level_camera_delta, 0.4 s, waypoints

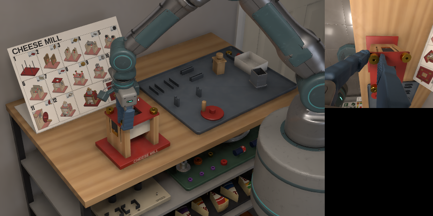R -112 1012 1323, -4 99 10, -36 -10 93, 25. Base. Camera 1165, 0 59 81, 100 -1 0

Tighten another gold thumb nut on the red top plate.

R500499500500500500515 B500500500
